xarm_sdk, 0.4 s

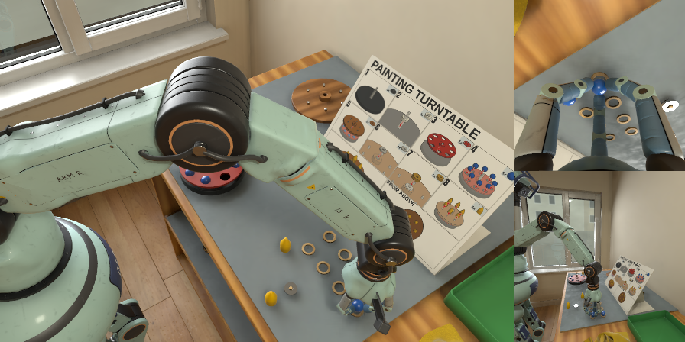R 495 -330 37, 0 0 -100, -53 85 0, 19, tips 0 -18 147, 15 10 147, -15 8 147. Base. Camera 152 -520 844, 33 56 -76, 86 -52 -1
arm.set_servo_cartesian([495.0, -330.0, 37.3, -179.8, -0.1, -148.1])
arm.set_gripper_position(115)
arm.move_thumb(0.0, -18.1, 146.6)
arm.move_index(14.9, 9.8, 147.0)
arm.move_middle(-14.5, 8.3, 146.7)
base.move(0.0, 0.0, 0.0)

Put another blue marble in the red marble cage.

arm.set_servo_cartesian([494.5, -329.5, 64.3, -179.8, -0.2, -148.1])
arm.set_gripper_position(21)
arm.move_thumb(0.0, -9.4, 143.6)
arm.move_index(3.6, 2.1, 142.0)
arm.move_middle(-5.6, 3.3, 141.8)
base.move(-0.1, 0.0, 0.0)
